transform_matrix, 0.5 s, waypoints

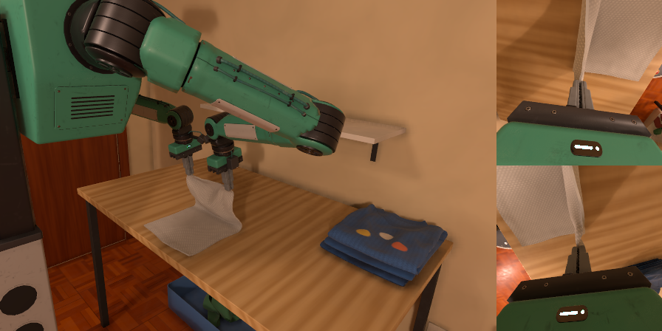R 478 -80 177, 20 -1 -98, 98 2 20, 3. L 484 138 168, 18 1 -98, -98 2 -18, 3. Base. Camera -214 -808 584, 69 65 -32, 69 -72 4
right matrix: -0.022 0.980 0.196 0.478 1.000 0.024 -0.008 -0.080 -0.013 0.196 -0.981 0.177; gripper: 0.003
left matrix: -0.019 -0.983 0.184 0.484 -1.000 0.021 0.009 0.138 -0.013 -0.183 -0.983 0.168; gripper: 0.003
base: 0.000 0.000 0.000

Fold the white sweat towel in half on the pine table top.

right matrix: -0.022 0.979 0.202 0.422 1.000 0.024 -0.007 -0.080 -0.011 0.202 -0.979 0.125; gripper: 0.000
left matrix: -0.017 -0.982 0.189 0.431 -1.000 0.018 0.007 0.139 -0.010 -0.189 -0.982 0.120; gripper: 0.001
base: 0.001 0.000 0.000
